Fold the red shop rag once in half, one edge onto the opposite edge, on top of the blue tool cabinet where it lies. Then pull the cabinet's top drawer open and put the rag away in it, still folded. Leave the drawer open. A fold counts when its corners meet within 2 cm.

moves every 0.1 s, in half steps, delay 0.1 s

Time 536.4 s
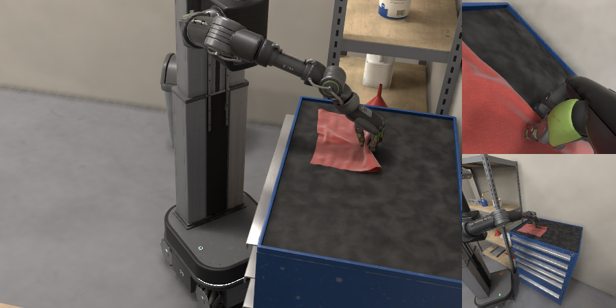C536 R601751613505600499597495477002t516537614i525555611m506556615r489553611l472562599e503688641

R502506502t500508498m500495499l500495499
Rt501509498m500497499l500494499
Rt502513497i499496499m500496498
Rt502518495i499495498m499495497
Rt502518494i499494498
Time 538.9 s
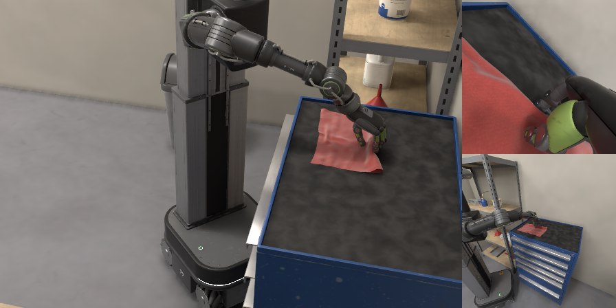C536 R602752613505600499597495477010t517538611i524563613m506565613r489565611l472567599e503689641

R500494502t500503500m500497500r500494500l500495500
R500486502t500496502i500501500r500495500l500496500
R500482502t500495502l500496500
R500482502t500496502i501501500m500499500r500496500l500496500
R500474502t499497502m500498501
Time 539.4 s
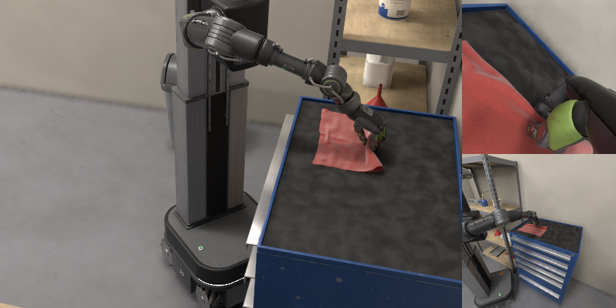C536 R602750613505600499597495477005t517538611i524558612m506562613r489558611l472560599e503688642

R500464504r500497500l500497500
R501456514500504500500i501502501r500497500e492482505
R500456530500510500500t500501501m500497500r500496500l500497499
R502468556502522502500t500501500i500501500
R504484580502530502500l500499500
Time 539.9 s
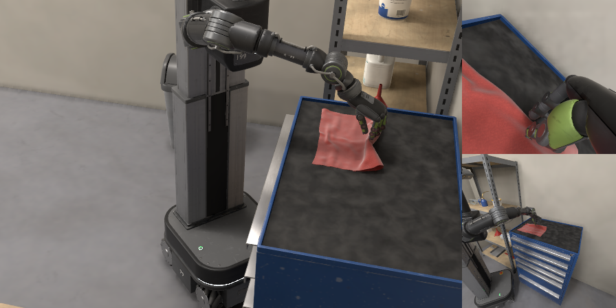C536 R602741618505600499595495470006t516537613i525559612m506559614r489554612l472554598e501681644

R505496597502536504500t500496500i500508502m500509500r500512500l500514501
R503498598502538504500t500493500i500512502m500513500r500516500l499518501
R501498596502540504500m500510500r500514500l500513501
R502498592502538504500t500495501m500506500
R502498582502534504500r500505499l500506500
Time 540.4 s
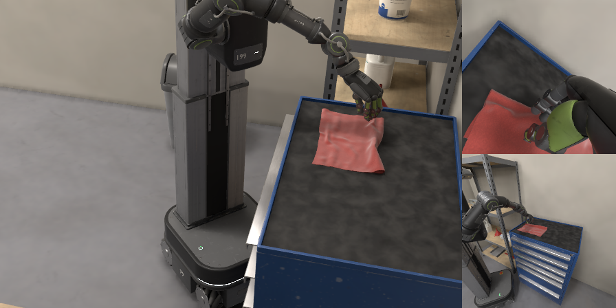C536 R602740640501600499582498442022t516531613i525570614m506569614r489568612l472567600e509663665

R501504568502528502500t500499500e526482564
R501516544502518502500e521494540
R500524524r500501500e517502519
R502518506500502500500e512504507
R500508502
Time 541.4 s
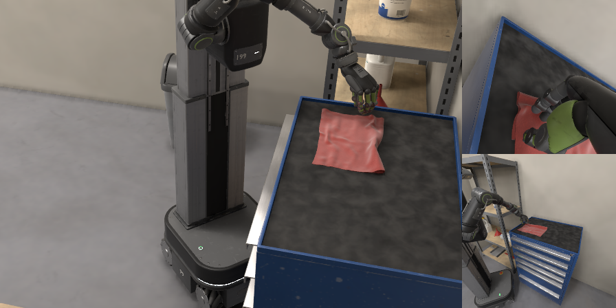C536 R603744650500600500573500431024t516530613i525570614m507570614r489571611l472572599e514661674

Re488520445
Re486528439
Re486534437
Re486540437
R502504500498504498500e495534456
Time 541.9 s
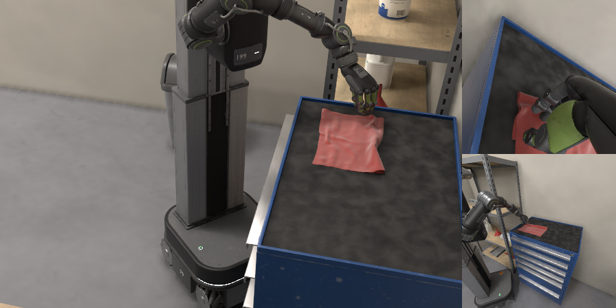C536 R603744650500600500573500431024t516530613i525570614m507570614r489571611l472572599e511668660

R504512502496508496500
R506520504492510493500
R507522509491512491500
R507522509493512491500
R504518504494510496500
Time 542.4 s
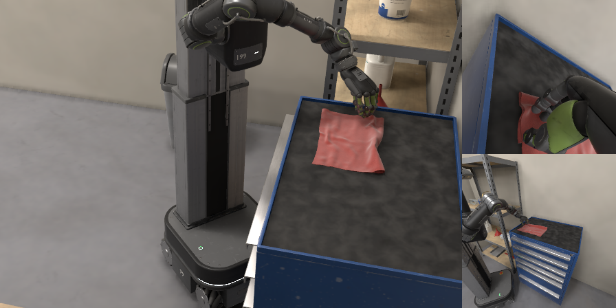C536 R604748651505600494567492426024t516530613i525570614m507570614r489571611l472572599e514670661

R502516500
R500514500
R500512502
hold
hold
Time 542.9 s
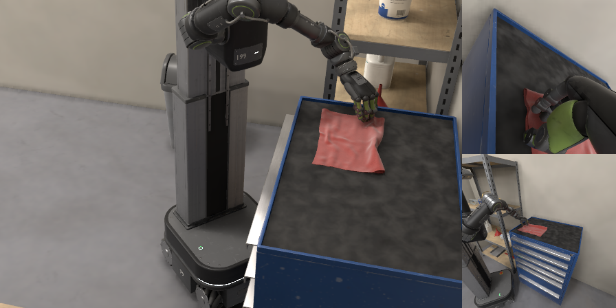C536 R604751651506600493565491424023t516531613i525570614m507570614r489571611l472572599e516670662

hold
R500504500504500502500t500499501
R500506500508500507500
R500506500508500507500t500498501
hold
hold
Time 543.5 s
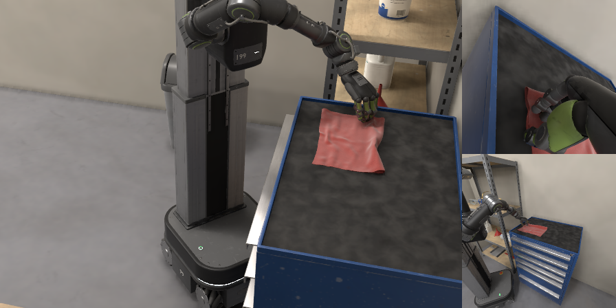C536 R604751651503600497565496424023t516532613i525570614m507570614r489571611l472572599e516672661

Rt500497500
hold
R500504500500494500500t500489500i500506500m500506500r500506500l500506499
R504504498500486500500t500483500i500511500m500511500r500511500l500507499
R506504498502480500500t500481500l500507499
R506504500502478502500t500482500l500507499
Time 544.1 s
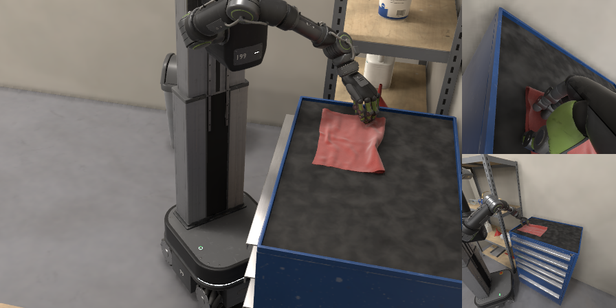C536 R605751650503600497570496429041t517522613i525579614m507579614r489579611l472577599e515672659

R506504500500480502500l500505499
R506502500500482500500t500490500
R508502501500484500500t499494500
R508504501500486500500t500507500i500501500m500499500r500496500l500497501
R506502500500490500500t501521498i500496500m500496499
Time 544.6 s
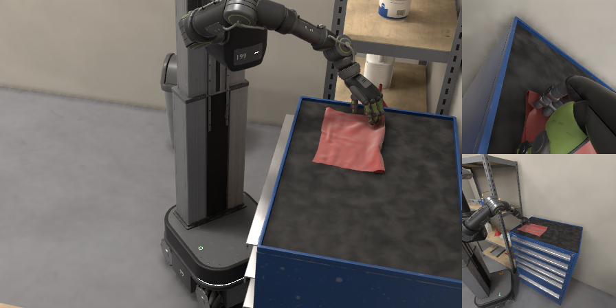C536 R607752650502600498580497440054t517511613i525581614m506580614r489581611l472581598e514674657

Rt502534493i499490500m500493499
Rt503537489i499486500m500492499
Rt502522493m500493499r500497500l500497501
Rt500504500i500495500m500494500r500494500l500494501
Rt499493505m500495500r500491500l500492501
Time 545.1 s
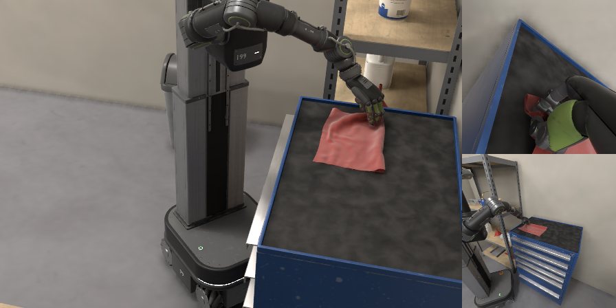C536 R607752650502600498581497442006t519547605i524569614m506571613r489575611l472576599e514674656

Rt498490506m500496501r500491500l500492501
Rt499492504i501501500r500493500l500494500
Rt499494503r500495500l500496500
Rm500498500l500497500
Rr500497500l500498500
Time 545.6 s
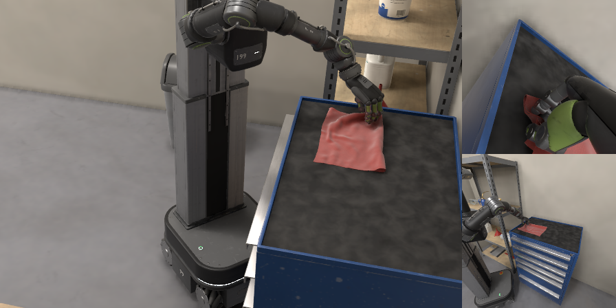C536 R607752650502600498581497442015t517536612i525567613m506567614r489565611l472567599e514674656

Ri500502500l500497500
Rt500499501m500499501r500498500
R500500502t500498501
R500496502r500498500l500499500
Rt500500501i500502500m500498500r500498500l500498500
hold
Rr500498500
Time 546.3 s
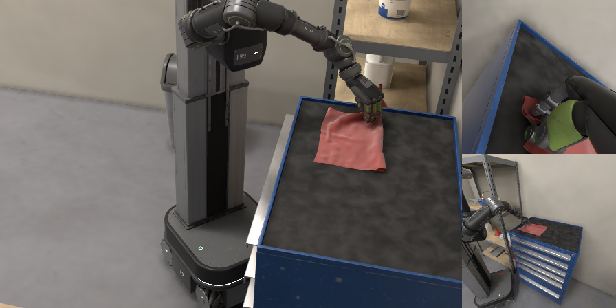C536 R607751650502600498581497442015t517534613i524565613m506565614r489562611l472563599e514674656

Rt500502500i501502500m500498500r500498500l500498500
Rm500498500r500498500
Ri501502500m500498500r500498500l500498500
Rt500502500m500498500r500498500l500498500
Ri500508501m500507500r500506500l501509500
Ri499509501m500507500l502509500
Rm500508501r500510502l502509500
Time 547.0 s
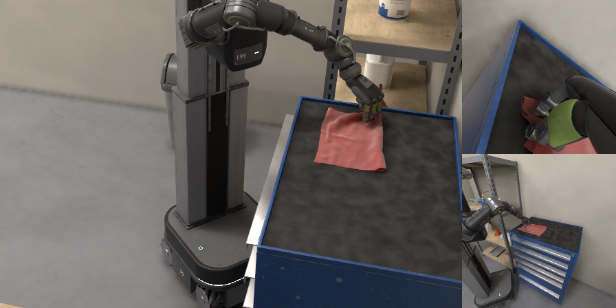C536 R607751650502600498581497442012t517537613i525565613m506564614r489561611l472564600e514674656

Ri499509501m500510501r500513502l502509499
Ri500509501m500510501r500513502l501508499
Ri500509500m500510500r500510500l500508499
Ri501510500m500510500r500510499l499508499
Ri501509500m500510500r500509499l499508498
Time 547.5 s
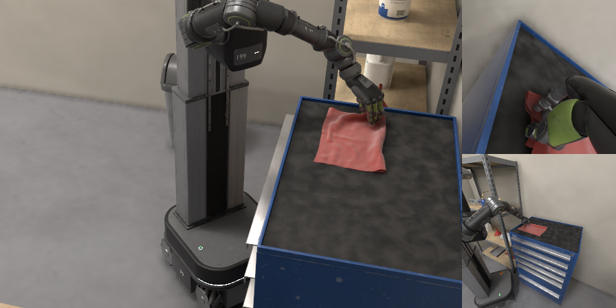C536 R607751650502600498581497442023t517538613i524576614m506578615r489577613l474577598e514674656

Ri501509500m500511500r500510499l499508498
Ri501510499m500509500r500510499l499507498
Rm500506499l499507498
Rl499507498
hold
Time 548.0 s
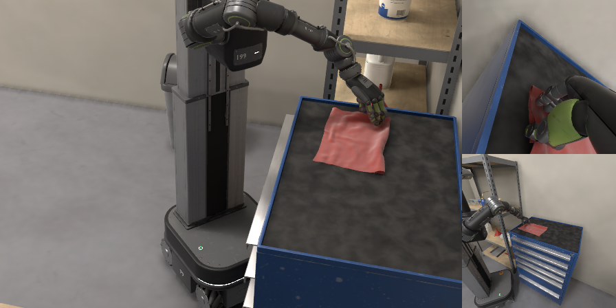C536 R607751650502600498581497442036t517538613i525588613m506590615r489591612l472586596e514674656

hold
hold
R500500502498500498500
hold
R498500502
hold
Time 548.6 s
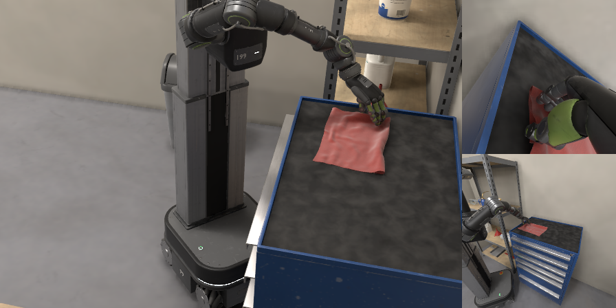C536 R607751650503600498581496442036t517538613i525589613m506591614r489591612l472589595e514674657

hold
R500500500
hold
hold
R500502498
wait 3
Ri500509498m500507500l499507497
Rm500510500r500505500
Ri500509498l499507497
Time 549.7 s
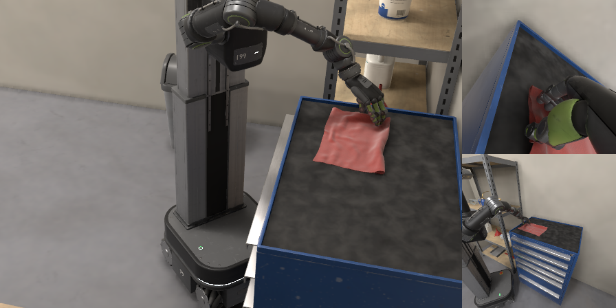C536 R607751650503600498581496442042t517538613i525595611m507596614r489593612l471594593e514674656

Ri500508497m500508499r500505499l499505497
Rm500505499r500507498
Rr500507498
Rm500502500
Ri500500501r500503499
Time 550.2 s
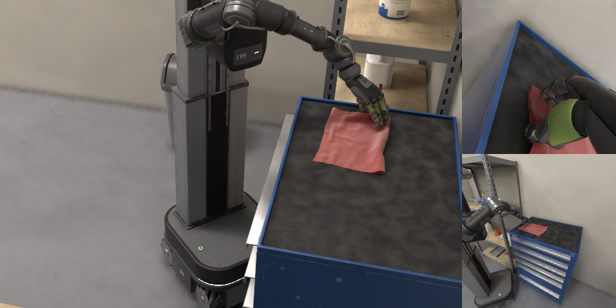C536 R607751650503600498581496442050t517538613i525602609m507605613r489603609l471596592e513674656

hold
Ri500501500
Ri500501500
hold
hold
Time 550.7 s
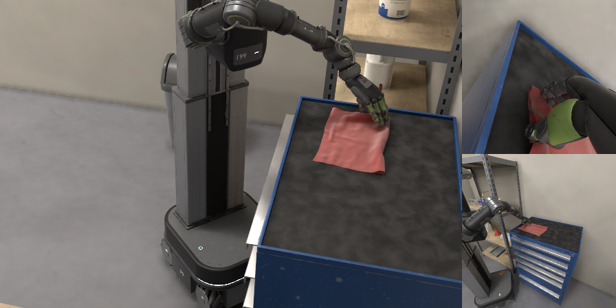C536 R607751650503600498581496442050t517538613i525603609m507605614r489604609l471597591e513674656

R498500500493500491500e496492504
R496500502487500481500
R494498504482500475500
R496500506482500477500
R498500504487500485500
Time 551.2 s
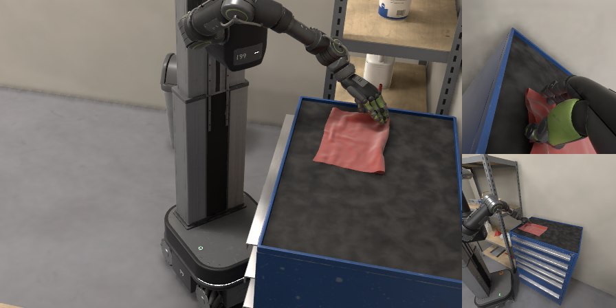C536 R607751650517598488579479443050t517538613i525603608m507605614r489604609l471597591e512670659

hold
R500502500500500498500
hold
hold
hold
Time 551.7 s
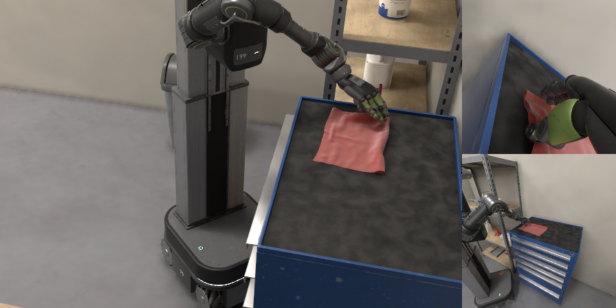C536 R607751650520597486579476443050t517538613i525603608m507605614r489604609l470597591e512670659

Ri500492503m500491502r500498501l501492504
Ri501492503m500486502r500492503l499492504
Ri502492503m501486502r500486504l498492504
Ri501491503m501486501r500486504l499491503
Ri500490502m500486500r500487503l500491503
Ri500490502m499486499r500489501l501491502
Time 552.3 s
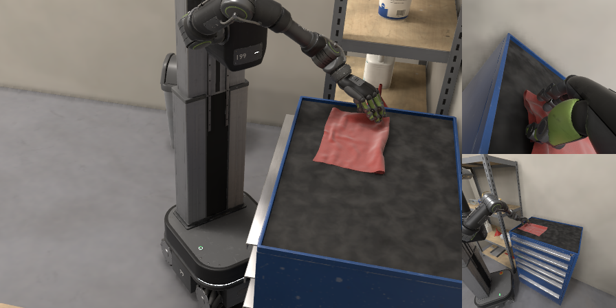C536 R607751650520597486579476443033t517539613i526589613m507586616r489590614l470582598e512670659

Ri499489501m499487499r500494501l502491502
Ri499489501m500488499l502493501
Rr500497500
Ri499493500m500495499r500500499l501496500
Ri499493500r500501500
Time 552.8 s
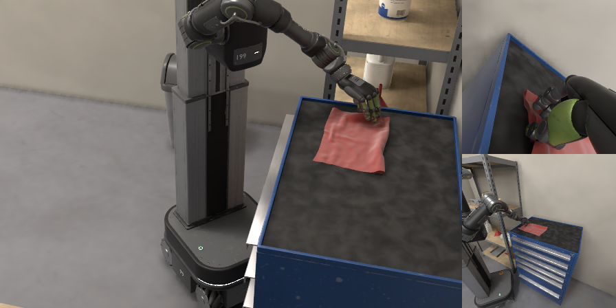C536 R607751650520597486579476443017t517539613i525575614m507570615r489581614l472572599e512670659

Rr500498500
Ri500496500r500495500l500499500
Rr500498500l500498500
R502502500502500504500r500499499
R502502498509500515500r500499499
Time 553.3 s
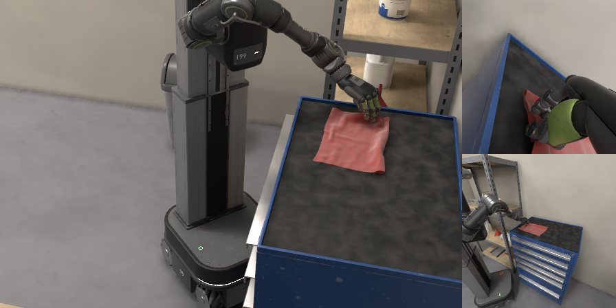C536 R607751650519597486579477443014t517539613i525569614m507569614r489580614l472569599e512670659

R504504498516500523500
R506504498518500525500r500495499
R504506500515500521500r500495499l500499500
R502506500511498515500r500495499
R500506502507498509500r500495499
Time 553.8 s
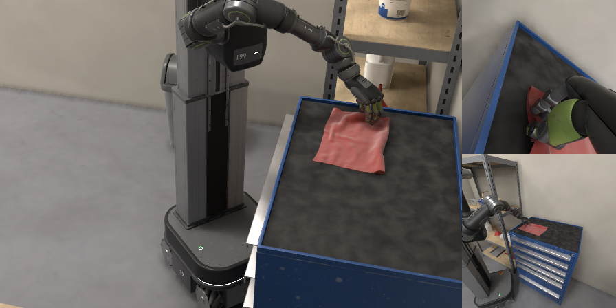C536 R607752649502600499581497442013t517540613i525569614m507569614r489573613l472568599e514673657

Rr500496499
hold
hold
hold
R500504502498500500500
R500506502498500498500
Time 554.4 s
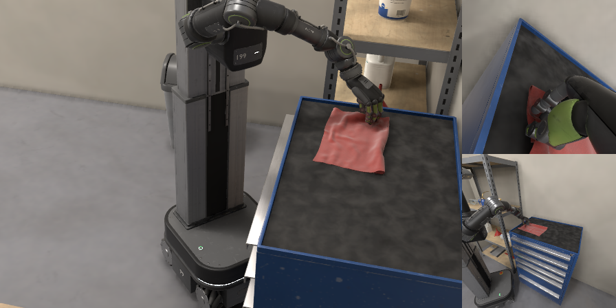C536 R607752649501600500581499442014t517539613i525569614m506569614r489570612l472568599e514674657

hold
hold
hold
Ri500508500m500507500r500508500l500502500
Ri499510500m500511501r500514501l500512499
Rm500514502r500514501l501512499
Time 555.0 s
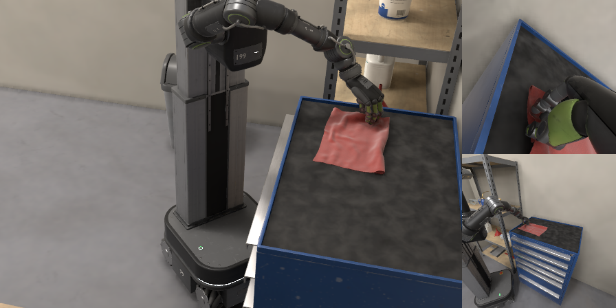C536 R607752650502600499582498442018t517539613i525572614m506573614r489576612l472571599e514673657

Ri499509500m500514502r500510500l501512498
Ri500509500m500514501r500507500l500510497
R500506500i500509500m500514501r500506500l500508497
Ri501510499m500514500l499508498
Ri501510499m500514500r500504500
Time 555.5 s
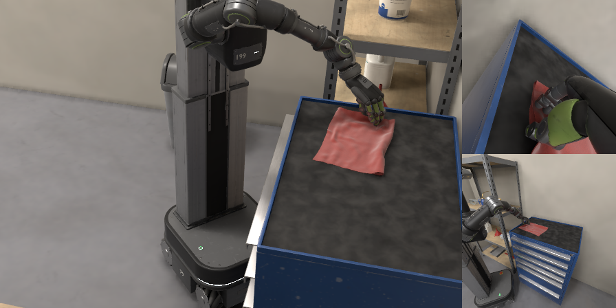C536 R607751650502600499582498442033t517538613i524584613m506589615r489589613l473585596e514673657

Ri501511498m500510499r500504500l499507497
Ri501510498r500504500l499508496
Rr500504499
Ri500504499r500506498l500503499
R500506500498502500500
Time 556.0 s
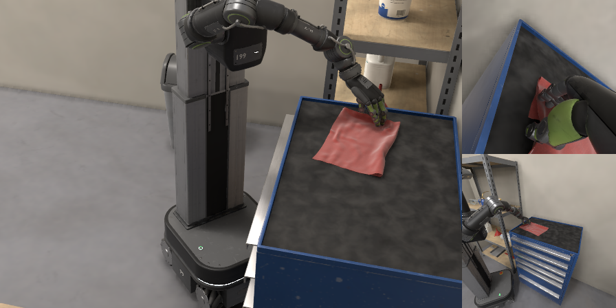C536 R607751650502600500582498442043t517538613i525596611m507599614r489595612l471595592e514673657

Rr500503499
Rl500501500
Rr500499501
R500502500496500496500
R500498500489500487500r500501500
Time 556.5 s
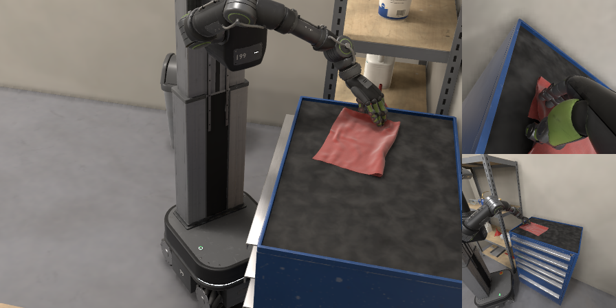C536 R607751650502600499581497442044t517538613i525597611m507599614r489598611l471595593e514673658

R498494502483500479500
R498492502482500477500
R498492504487500481500
R498494504
hold
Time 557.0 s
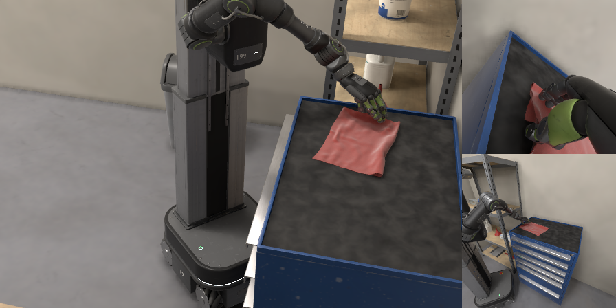C536 R607750650517598488579480443044t517538613i525597611m507599614r489599611l471595592e513668663

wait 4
R500498502
hold
hold
R500498502i500490502m500490500r500502499l500492504
Ri501490503m500486501r500492502l498491504
Ri502491502m501487501r500486503l497491504
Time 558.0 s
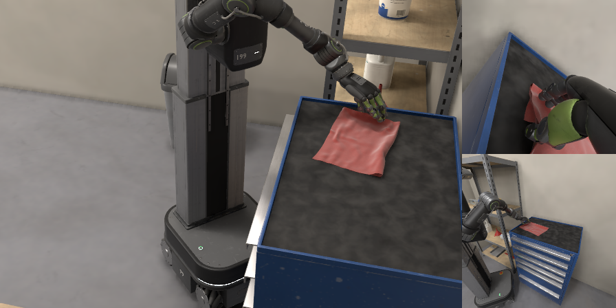C536 R607750650517598488579480443040t517538613i525593612m506594615r489599611l471591594e513668663

Ri501493502m501489501r500487503l499491503
Ri500490501m500489500r500494501l501491502
Ri499490501m500489500l502491502
Ri500493500m499489499r500499500l502492501
Ri500492500m500490499r500501500l501494501
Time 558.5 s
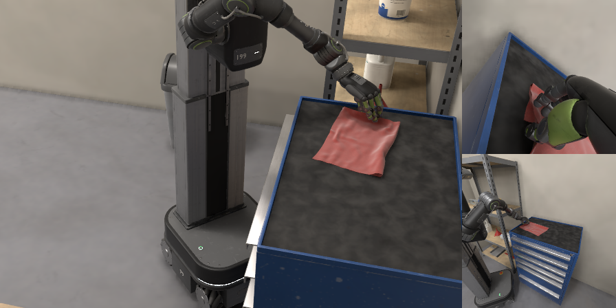C536 R607750650517598488579480443024t517538613i526579614m507576615r489583615l471576599e513668663

Ri499490500m500492499l501494500
Ri499493500
Rr500501500
Rl501498500
Rr500499500l501497500
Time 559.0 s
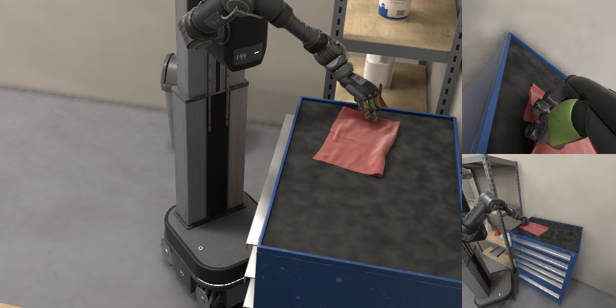C536 R607750650517598488579480443013t517538613i525567613m507567614r489584614l472569599e513668663

R504498498500502500500
R510498495500504502500l500499500
R519498493502506504500r500498500
R525498492504504504500r500497500
R527500492504500504500r500497500
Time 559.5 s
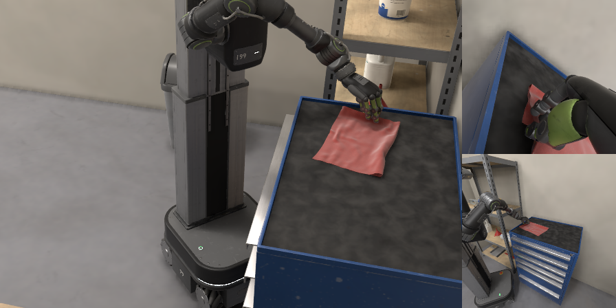C536 R609750649515598489578481440012t517538613i525566613m507567614r489582615l473567599e516669663

R525500490504500506500r500497500
R517500493504500506500r500497500
R508500497
Rr500498499
Rr500498499
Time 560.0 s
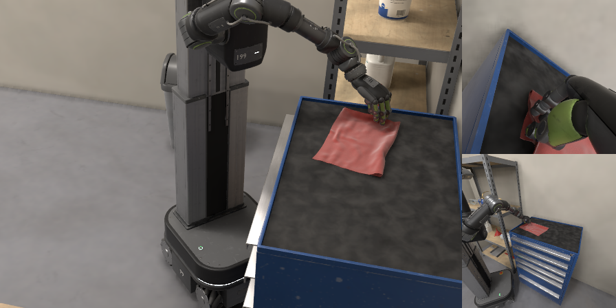C536 R614750647511599491579486440012t517538613i525566613m507567614r489577615l473567599e518673662

Rr500498499
Rr500495499
Rr500495499
Rr500495499
R500502502504500502500r500496499
R500506502506500506500r500496499
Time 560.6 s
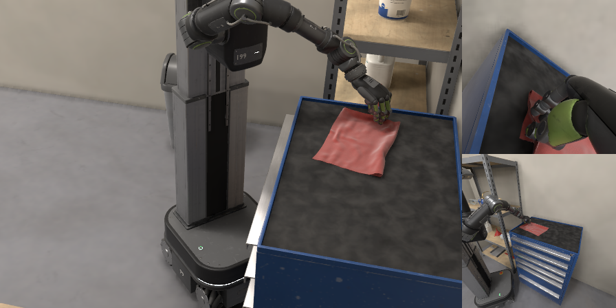C536 R614750647511599491579486440012t517538613i525566613m507567614r489571613l473567599e518673662

R502508500507500509500
R502508498507500511500
R502506500507500511500
R500508500
R500506500502500504500
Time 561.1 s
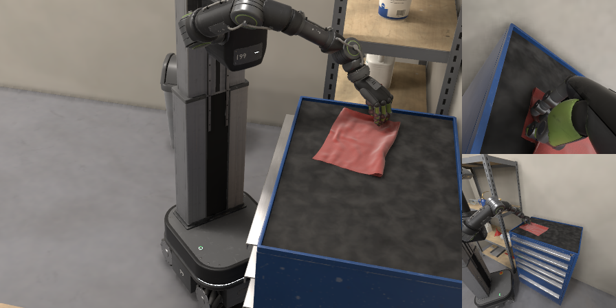C536 R614751647503600497579496439012t517539613i525566613m507567614r489567612l473567599e519676659

hold
hold
hold
Ri500509501m499508500r500508500l500509499
Ri499509501m499511502r500514501l501512499
Ri499509501m499514503r500514501l501512499
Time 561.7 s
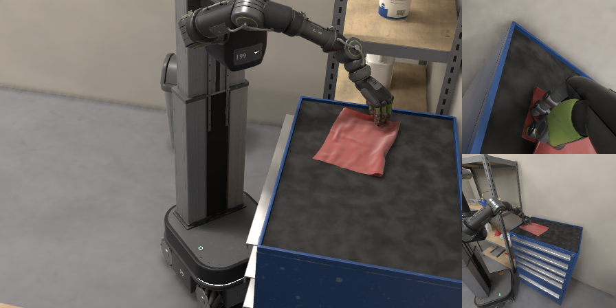C536 R614751647502600498579497439014t517539613i525569614m507570614r489570612l473570599e519677659

Ri500510500m500514502r499514500l500512498
Ri500510499m500514501r499514499l500510497
Ri500509499m500513500r499514498
Ri500509499m500512500r499514497l499507497
Ri501509499m500512499r499514496l499507498
